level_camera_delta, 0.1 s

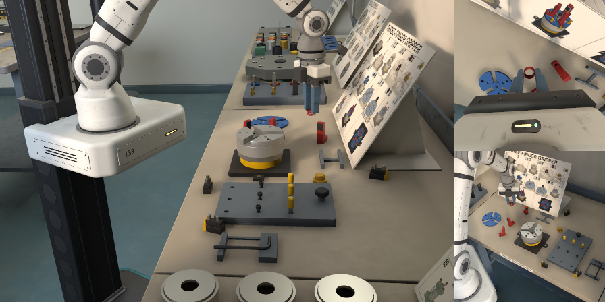R 209 397 1219, 1 100 0, 39 0 -92, 24. Base. Camera 468, -2 39 92, 100 5 0

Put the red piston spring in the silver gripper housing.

R474465467500500500496 B500500500
